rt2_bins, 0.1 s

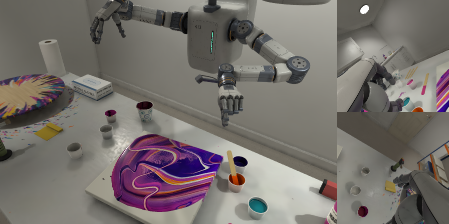R 483 -202 407, 0 0 -100, 98 -20 0, 96, tips 15 -12 123, 21 106 124, 4 106 125, -13 107 122, -28 104 102. L 468 324 209, 52 37 -77, -65 -42 -63, 19, tips 16 -22 124, 15 -69 125, 6 -44 74, -10 -40 65, -21 -39 59. Camera 1089 591 683, -64 -53 -55, -63 78 -2

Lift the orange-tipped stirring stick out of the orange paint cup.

0 128 119 128 128 129 125 0 128 128 128 128 128 128 128 128 128 128 128 128 128 128 128 124 131 113 131 123 132 190 128 128 128 128 128 128 128 128 128 128 128 128 128 128 128
